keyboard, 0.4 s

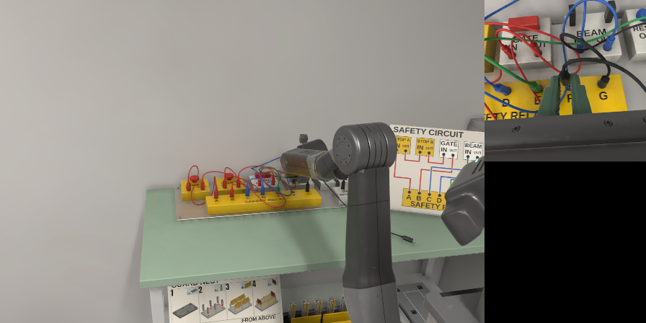R 191 630 1257, -13 71 69, 98 0 18, 13. Base. Camera 1575, 1 41 91, 100 -2 0

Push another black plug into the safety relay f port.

> a11 f22 s15 x13
